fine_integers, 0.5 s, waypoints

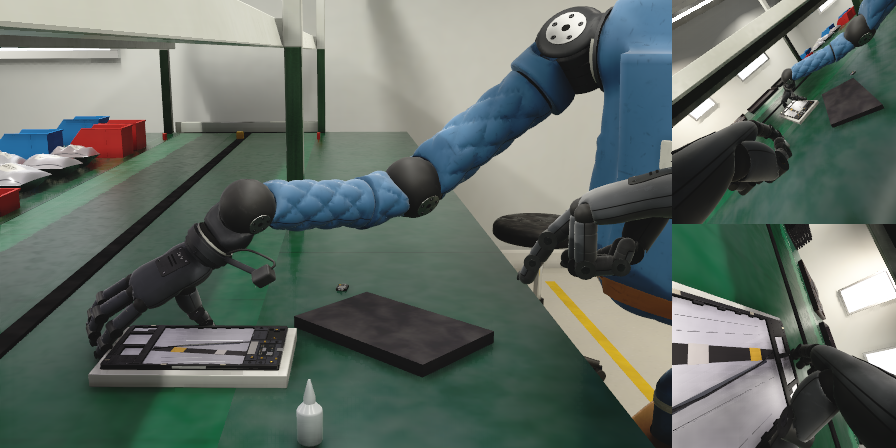R 666 -518 10, -8 -42 -91, 97 -26 4, 96, tips 17 -28 115, 31 120 114, 6 122 116, -19 121 112. L 537 25 168, 8 -17 -98, -40 90 -19, 0, tips 35 -77 95, 30 -110 121, 6 -40 65, -13 -37 59. Camera 1127 300 380, -68 -70 -23, -71 70 -1
66609,-51812,957,22356,17022,-4639,9600,1666,-2795,11477,3069,12039,11418,560,12158,11588,-1946,12119,11216,53697,2496,16788,-6404,30210,-2824,0,3547,-7721,9455,2952,-11003,12082,560,-4023,6475,-1298,-3714,5927

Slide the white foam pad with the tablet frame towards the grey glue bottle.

67661,-43290,958,22347,17061,-4672,9600,1799,-2830,11431,3057,12022,11373,560,12155,11593,-1900,12121,11220,53696,2494,16792,-6403,30210,-2828,18,3542,-7728,9450,2922,-10954,12092,560,-4024,6465,-1251,-3720,5917
